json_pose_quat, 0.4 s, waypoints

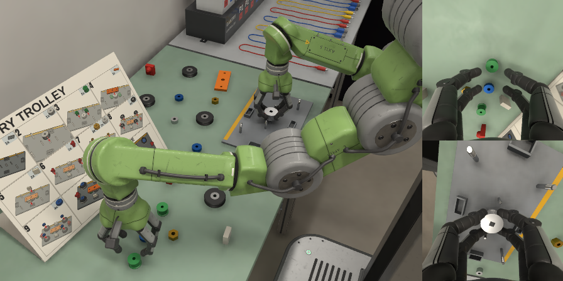R 372 -117 40, 0 0 -100, 93 38 0, 16, tips 19 -16 145, 18 15 145, -18 14 145, -18 -16 145. L 481 435 56, -1 0 -100, 95 31 -1, 39, tips 18 28 147, 18 -28 147, -18 -28 147, -18 28 147. Base. Camera 139 765 785, 31 -65 -69, -90 -44 0
{"right": {"position": [0.372, -0.117, 0.040], "rotation": [0.000, -0.558, -0.830, 0.002], "gripper": 0.016, "thumb": [0.019, -0.016, 0.145], "index": [0.018, 0.015, 0.145], "middle": [-0.018, 0.014, 0.145], "ring": [-0.018, -0.016, 0.145]}, "left": {"position": [0.481, 0.435, 0.056], "rotation": [0.003, -0.586, -0.810, 0.002], "gripper": 0.039, "thumb": [0.018, 0.028, 0.147], "index": [0.018, -0.028, 0.147], "middle": [-0.018, -0.028, 0.147], "ring": [-0.018, 0.028, 0.147]}, "base": [0.000, 0.000, 0.000]}

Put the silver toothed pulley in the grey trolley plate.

{"right": {"position": [0.372, -0.117, 0.031], "rotation": [0.000, -0.558, -0.830, 0.001], "gripper": 0.000, "thumb": [0.017, 0.003, 0.136], "index": [0.022, -0.015, 0.129], "middle": [-0.013, -0.012, 0.132], "ring": [-0.014, 0.015, 0.127]}}
